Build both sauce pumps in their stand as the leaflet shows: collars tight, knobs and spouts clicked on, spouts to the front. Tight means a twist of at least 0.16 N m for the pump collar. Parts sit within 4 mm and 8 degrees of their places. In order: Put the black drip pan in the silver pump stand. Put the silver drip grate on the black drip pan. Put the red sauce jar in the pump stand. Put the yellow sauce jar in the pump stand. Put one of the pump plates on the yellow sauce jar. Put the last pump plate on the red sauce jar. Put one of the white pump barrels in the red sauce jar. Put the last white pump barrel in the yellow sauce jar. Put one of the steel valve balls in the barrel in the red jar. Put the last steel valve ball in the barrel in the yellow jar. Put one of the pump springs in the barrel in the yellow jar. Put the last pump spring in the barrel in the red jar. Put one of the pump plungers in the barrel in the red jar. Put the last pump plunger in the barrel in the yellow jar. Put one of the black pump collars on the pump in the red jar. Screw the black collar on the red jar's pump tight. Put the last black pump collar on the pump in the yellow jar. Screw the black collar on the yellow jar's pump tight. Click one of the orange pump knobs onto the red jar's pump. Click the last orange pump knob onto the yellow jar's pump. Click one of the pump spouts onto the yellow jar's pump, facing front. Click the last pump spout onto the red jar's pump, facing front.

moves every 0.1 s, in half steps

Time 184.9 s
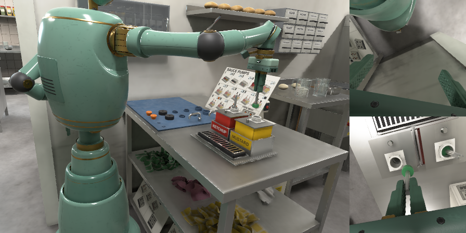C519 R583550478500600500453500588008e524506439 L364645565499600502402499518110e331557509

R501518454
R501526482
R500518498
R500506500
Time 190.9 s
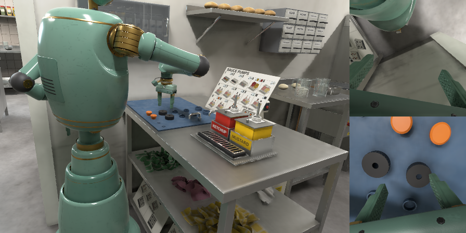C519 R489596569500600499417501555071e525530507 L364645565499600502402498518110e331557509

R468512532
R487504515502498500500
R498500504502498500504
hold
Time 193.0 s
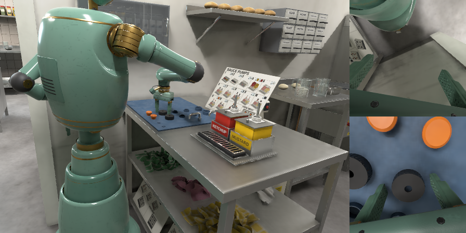C519 R485608573500600500415500553061e520537511 L364645565499600502402499518110e331557509

R500500500500500500460
R500500498500500500490
R498500498500500500490
R500500500500500500490
hold
R500500500
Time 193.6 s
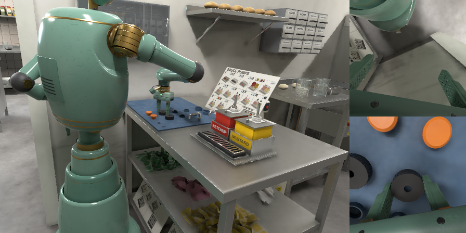C519 R485608573500600500415500553049e520537511 L364645565499600502402499518110e331557509

hold
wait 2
R500484500
R504466496
R523444482
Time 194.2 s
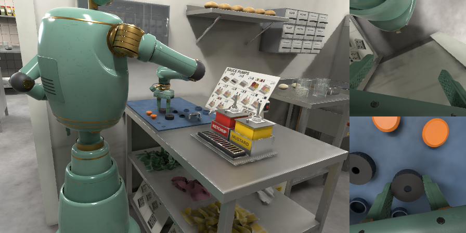C519 R486605573500600500415500553049e521535511 L364645565499600502402499518110e331557509

R544430463
R564432446
R578442433
R583448428
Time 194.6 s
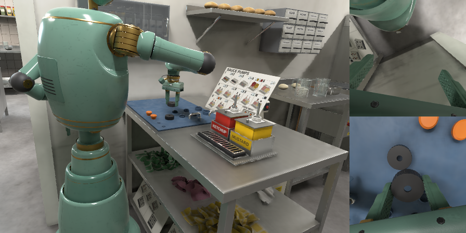C519 R500590561500600500415500553049e529526498 L364645565499600502402499518110e331557509

R583450430
R582450432
R579448430
R579446430
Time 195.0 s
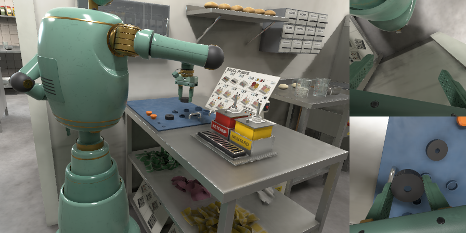C519 R515581548500600500415500553049e533518478 L364645565499600502402499518110e331557509

R577446429
R579446430
R582446432
R583448430
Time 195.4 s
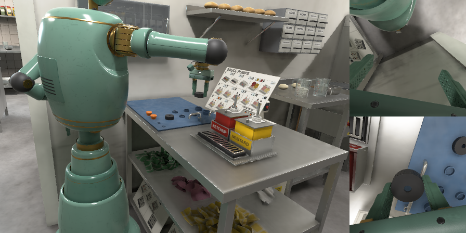C519 R533568532500600500415500553049e532512462 L364645565499600502402499518110e331557509

R585450430
R583452430
R582450434
R580448432498500498500
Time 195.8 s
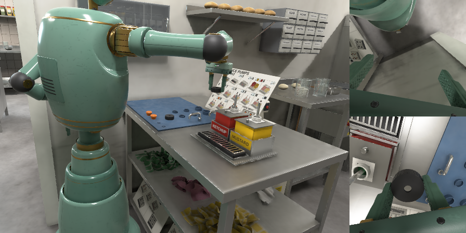C519 R551558518500600500415500553049e529508450 L364645565499600502402499518110e331557509

R581448430
R579458430
R572472439
R549500461
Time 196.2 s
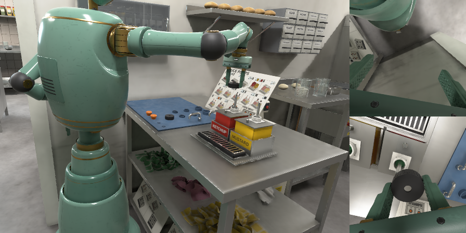C519 R567550505500600500415500553049e527506446 L364645565499600502402499518110e331557509

R523520482
R508520495
hold
hold
hold
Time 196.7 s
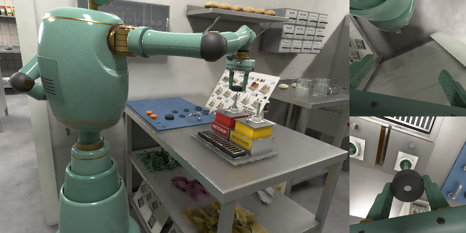C519 R568554504500600499415501553049e527507445 L364645565499600502402499518110e331557509

R498508498
R496516494
R495524490
R495528490
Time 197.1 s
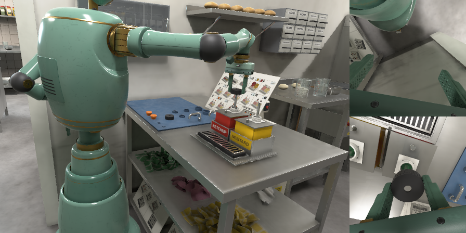C519 R568558502501600499415501553049e526508444 L364645565499600502402499518110e331557509

R498526494
R500520496
R500516498
R498512500
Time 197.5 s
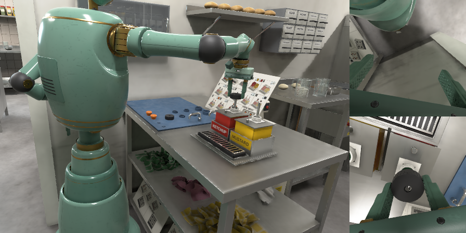C519 R568562502500600499415501553049e526509443 L364645565499600502402499518110e331557509

R498506500
hold
hold
R500506500
R500516500
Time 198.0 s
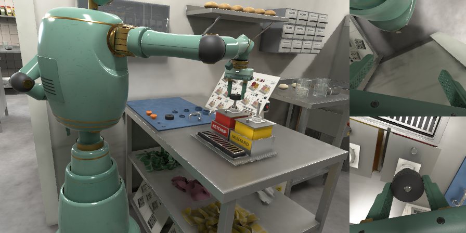C519 R567563502500600499415501553049e525509443 L364645565499600502402499518110e331557509

R500530500
R502540500
R502542500
R500536500502500500500
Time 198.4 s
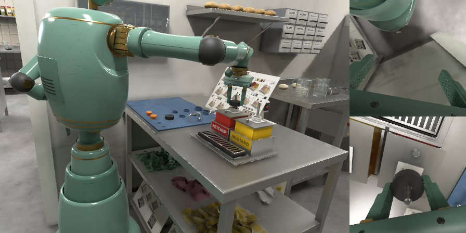C519 R568570502500600499415501553049e526510443 L364645565499600502402499518110e331557509

R500524500
R500514500
hold
hold
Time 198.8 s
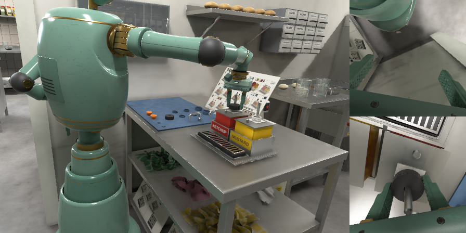C519 R568574502500600500415500553049e526511443 L364645565499600502402499518110e331557509

hold
R500504500500542500500
R500504500500584500500
R500504500500602500500
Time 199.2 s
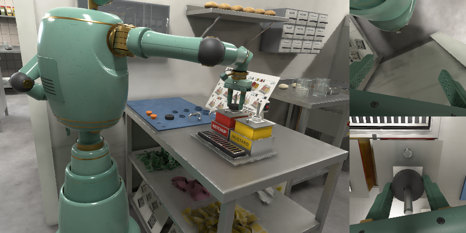C519 R568574502500600500441500581049e526511443 L364645565499600502402499518110e331557509

R500504500500604500500
R500504500500604500500
R500504500500604500500
R500504500500604500500
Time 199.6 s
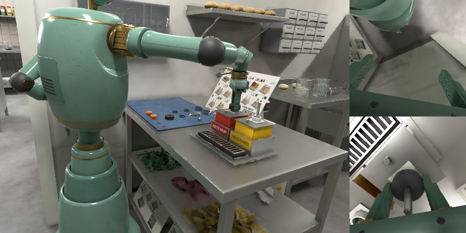C519 R568574502500600500511500599049e526511443 L364645565499600502402499518110e331557509

R500504500500606500500
R500504500500606500500
R500504500500604500500
R500504500500604500500e502490502
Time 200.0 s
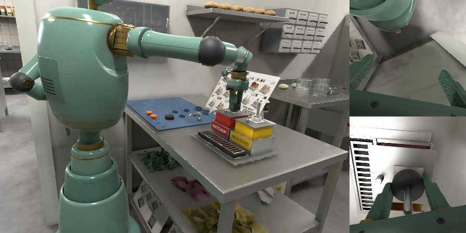C519 R567574502500600500576500565049e526511443 L364645565499600502402499518110e331557509

R500504500500598500500
R500504500500564500500
hold
hold
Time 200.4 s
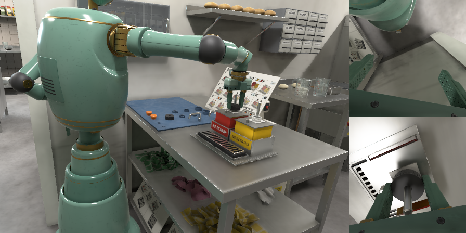C519 R567574502500600500595500533049e526510444 L364645565499600502402499518110e331557509

hold
R500500500
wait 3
R500500500500500500514
R500500500500500500509
hold
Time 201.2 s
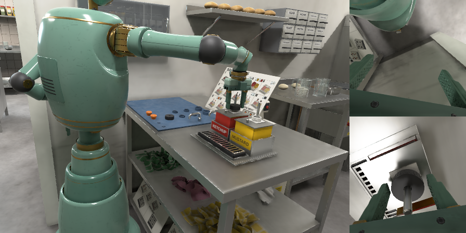C519 R567574502500600500595500533062e526510444 L364645565499600502402499518110e331557509

hold
R500500500500484500500
R500500500500444500500
R500502500500408500500
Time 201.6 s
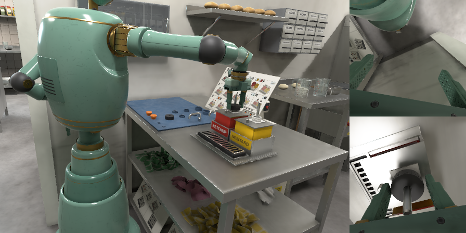C519 R568574502500600500588500548058e526510444 L364645565499600502402499518110e331557509

R500500500500392500500
R500500500500390500500
R500500500500390500500
R500500498500390500500
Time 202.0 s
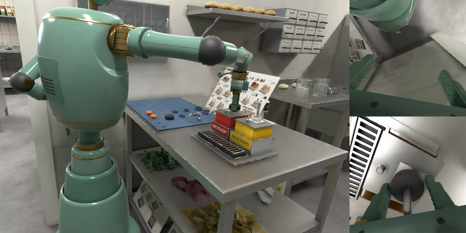C519 R568575502500600500537500593058e526511443 L364645565499600502402499518110e331557509

R500500498500390500500
R498500500500390500500
R498500500498390500500
R500498500498390500500
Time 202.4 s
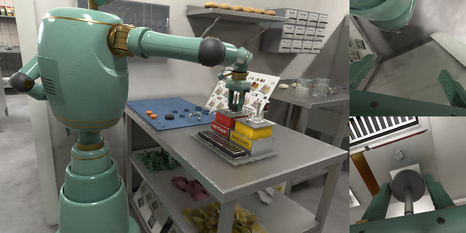C519 R568575501500600500450500586058e526511443 L364645565499600502402499518110e331557509

R500500500500390500500
R500500500500390500500
R500500500500390500500e500496500
R500498500500390500500
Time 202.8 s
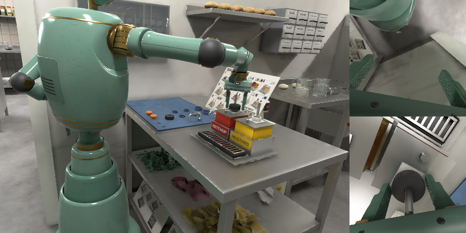C519 R568575502500600500406500534058e526512443 L364645565499600502402499518110e331557509

R498498500500390500500
R498500500500390500500
R500500500500390498500
R500498502500390498500
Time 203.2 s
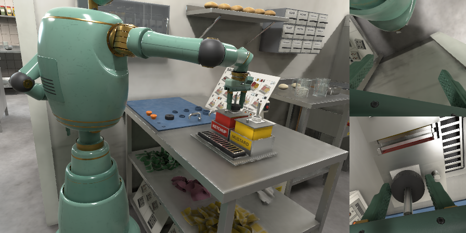C519 R568575502501600500415501447058e526512443 L364645565499600502402499518110e331557509

R500498500500390500500
R500498502500390500500
R500500500500390500500
R498500500500390500500
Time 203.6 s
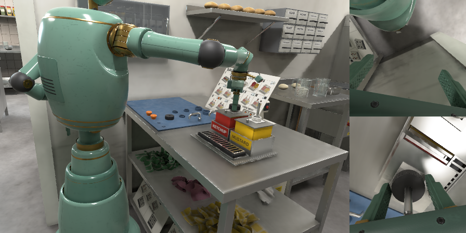C519 R568575502500600501469501405058e526513444 L364645565499600502402499518110e331557509

R500500500500390500500
R500498500500390500500e500498500
R500498500500390498500
R498498500500390498500
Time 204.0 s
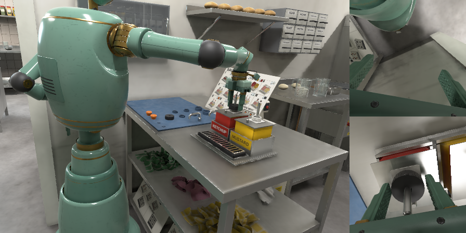C519 R568575503500600500547500412058e526513444 L364645565499600502402499518110e331557509

R498500498500390500500
R500500498500408500500
R502500500500448500500
hold
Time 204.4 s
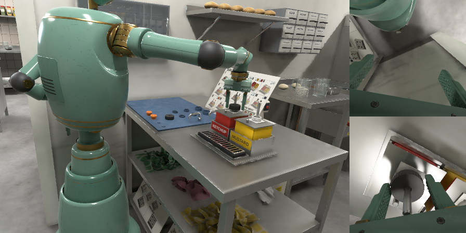C519 R568575502500600500594500465058e526514443 L364645565499600502402499518110e331557509

hold
R498500500500500500487
hold
hold
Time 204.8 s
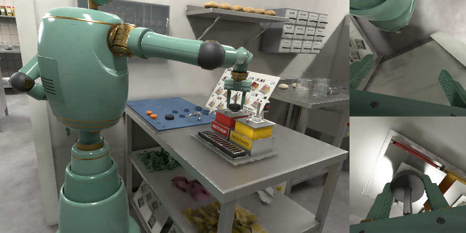C519 R568575502500600500594500466049e526514444 L364645565499600502402499518110e331557509

hold
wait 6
R498500498500546500500
R498500498500590500500
R500502500500608500500
